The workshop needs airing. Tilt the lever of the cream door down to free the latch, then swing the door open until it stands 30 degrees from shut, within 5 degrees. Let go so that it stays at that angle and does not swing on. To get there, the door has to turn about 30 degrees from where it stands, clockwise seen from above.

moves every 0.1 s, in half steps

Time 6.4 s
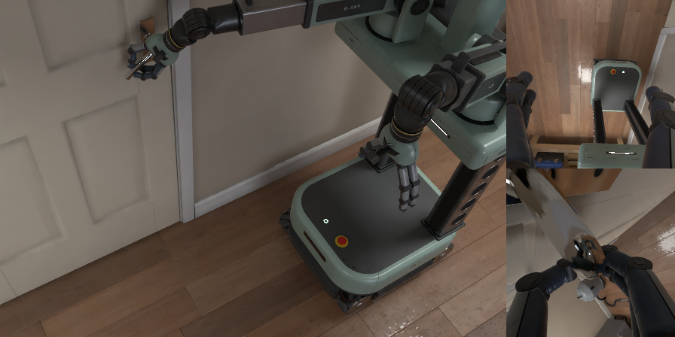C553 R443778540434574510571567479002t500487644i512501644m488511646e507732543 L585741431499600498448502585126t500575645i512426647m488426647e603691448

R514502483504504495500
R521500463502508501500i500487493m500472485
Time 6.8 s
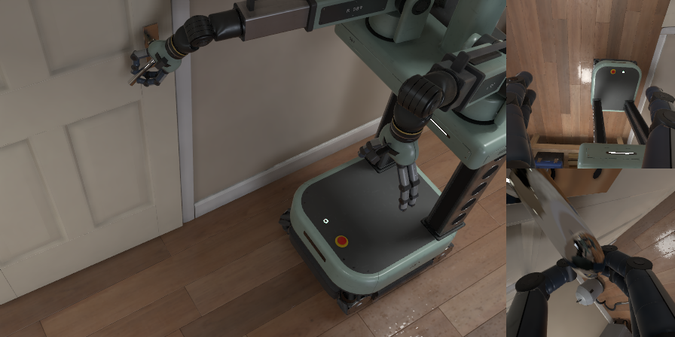C553 R446778533435575514571566476002t500487644i512501644m488511646e508731537 L585741431499600497448502585126t500575645i512426647m488426647e603691448

R529482411489516522500
R524478413486516531500
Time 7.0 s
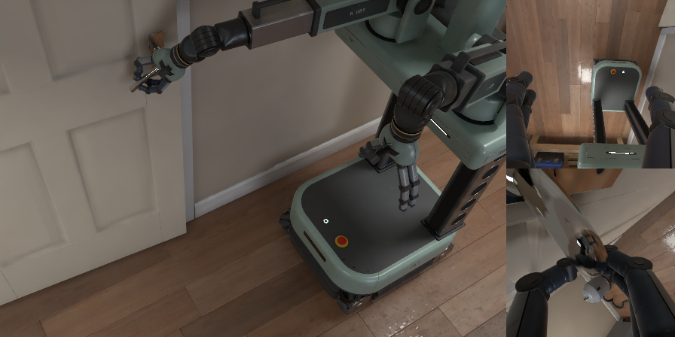C553 R448776525430570514565570470002t500487644i512501644m488511646e512732530 L585741431499600497448502585126t500575645i512426647m488426647e603691448

R519476422484514537500
R516476434484514541500
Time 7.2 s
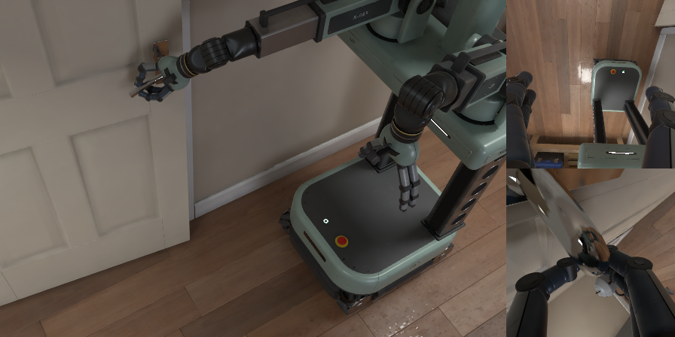C553 R449775520425565514558574466002t500487644i512501644m488511646e517733524 L586741431499600498448502585126t500575645i512426647m488426647e603691448

R514476437484512541500
R515476435484512541500
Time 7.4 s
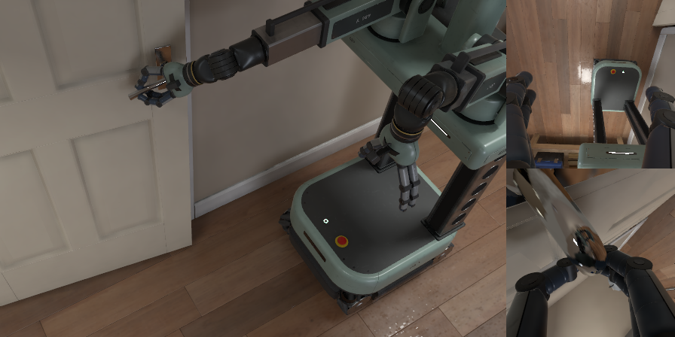C553 R450772513417554515544580459002t500487644i512501644m488511646e521736520 L586741431499600497448502585126t500575645i512426647m488426647e603691448

R516474432484510541500
R517476421482512541500
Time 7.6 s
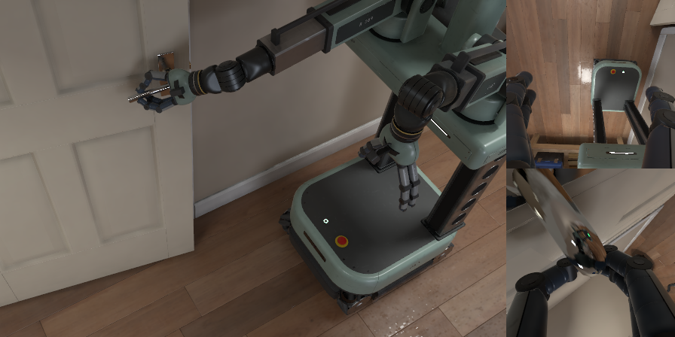C553 R451770507411544515533582454002t500487644i512501644m488511646e525739515 L586741431499600497448502585126t500575645i512426647m488426647e603691448

R520478412483514539500
R520484395479518527500i500488493m500471484
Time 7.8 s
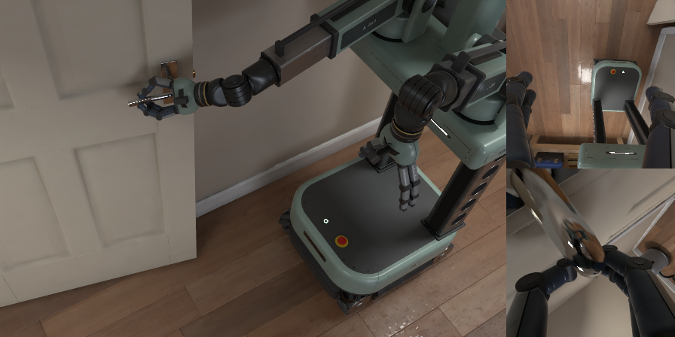C553 R452768502409537517524583450002t500487644i512501644m488511646e528742508 L586741431499600497448502585126t500575645i512426647m488426647e603691448

R520490380475522513500
R515492372472522503500
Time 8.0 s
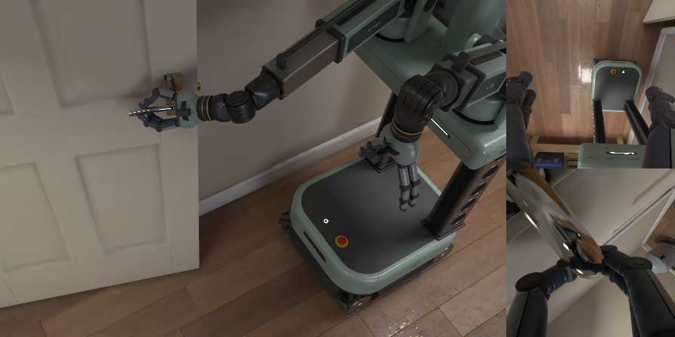C553 R455767489408534521516579441002t500487644i512501644m488511646e529743498 L586741431499600497448502585126t500575645i512426647m488426647e603691448

R510494373469522498500
R506498384472520497500
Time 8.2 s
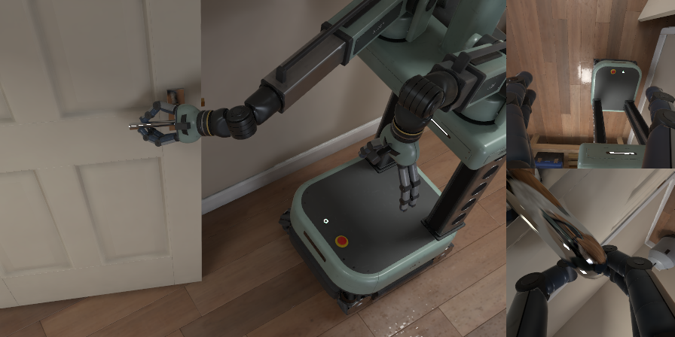C553 R456766478410537524512573433001t500488644i512501644m488512646e528742486 L586741431499600497448502585126t500575645i512426647m488426647e603691448

R501500399475518498500t500528483i500489495m500469483
R500500418482516498500
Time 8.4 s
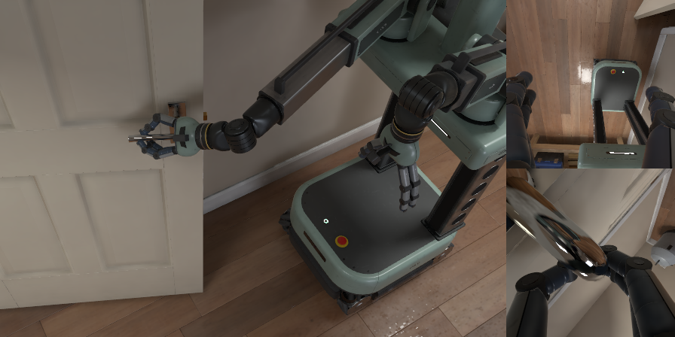C553 R456767469412539526509569428001t500488644i512500644m488512646e527741476 L586741431499600498448502585126t500575645i512426647m488426647e603691448

R498500436485512499500
R498500455489508501500
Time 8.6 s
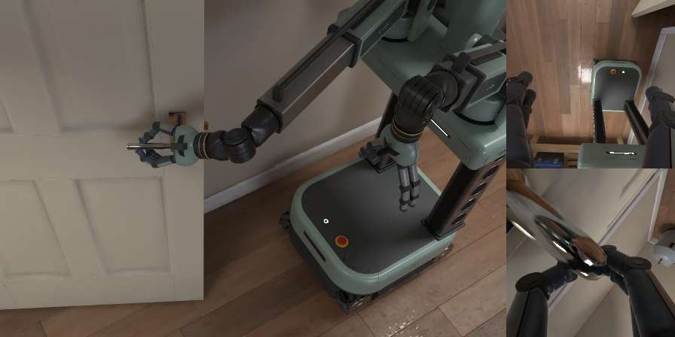C553 R456767464413540528507566425001t500488643i512500644m488512646e526740469 L586741431499600498448502585126t500575645i512426647m488426647e603691448

R499500472m500468481
R498500487496504501500
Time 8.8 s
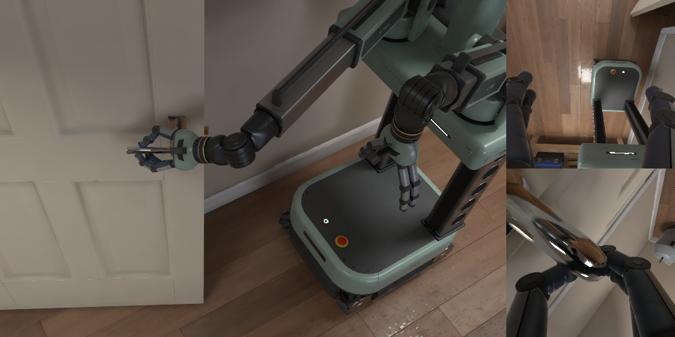C553 R456767462413541528506565424001t500488644i512500644m488512646e525740466 L586741431499600498448502585126t500575645i512426647m488426647e603691448

Ri500492495
hold
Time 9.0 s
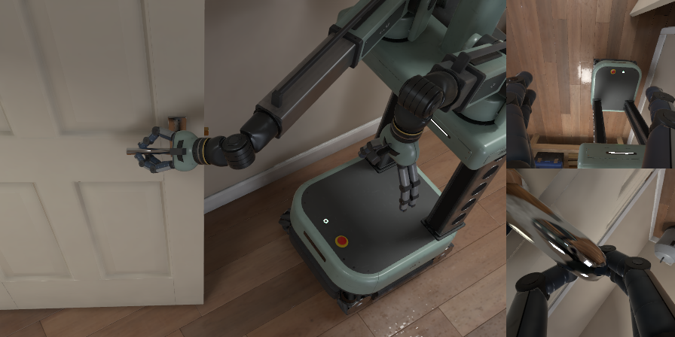C553 R456767461413541528505564424001t500488644i512500644m488512646e525740465 L586741431499600498448502585126t500575645i512426647m488426647e603691448

hold
R500500500t500515493i500496498m500482492
R501498498t500499500i500500501m500499500
R506496496t500498500i500502500m500502500
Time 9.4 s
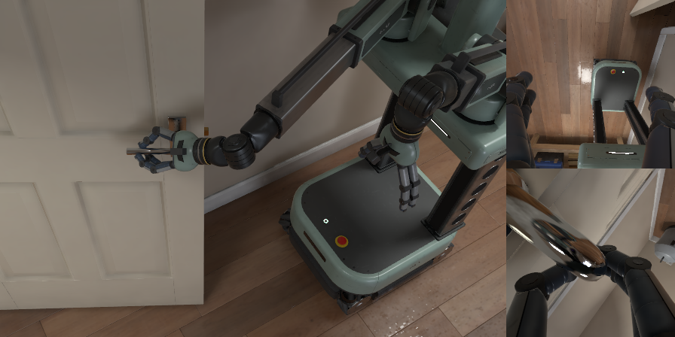C553 R456767461413541528505564424004t500486644i512500644m488513647e525740465 L586741431499600498448502585126t500575645i512426647m488426647e603691448

R513494494t500496500i500504500m500504500
R527486488t500490501i500518501m500510500
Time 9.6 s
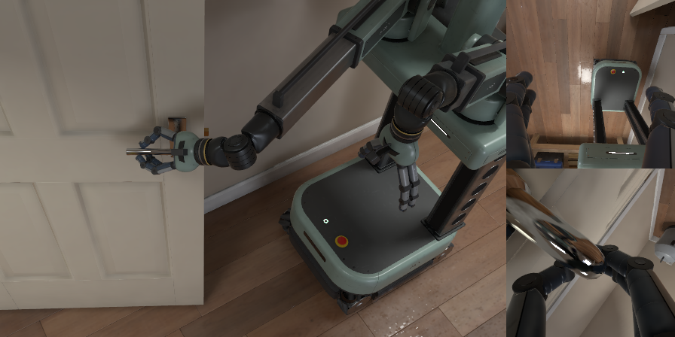C553 R457766461413541528505564423009t500484644i512503644m488516647e526740464 L585741431499600498448502585126t500575645i512426647m488426647e603691448

R542478480t500474501i500531501m500522500
R558472464t500471501i500541500m500526500
